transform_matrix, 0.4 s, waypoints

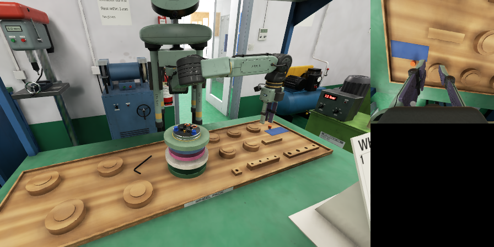R 502 392 80, 0 -1 -100, 45 -89 1, 30. Base. Camera 1175 -23 418, -89 6 -45, 7 100 -1
matrix: 0.893 0.450 0.003 0.502 0.450 -0.893 -0.006 0.392 0.000 0.007 -1.000 0.080; gripper: 0.030
base: 0.000 0.000 0.000

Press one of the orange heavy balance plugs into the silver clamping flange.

matrix: 0.893 0.450 0.003 0.473 0.450 -0.893 0.002 0.440 0.004 0.000 -1.000 0.061
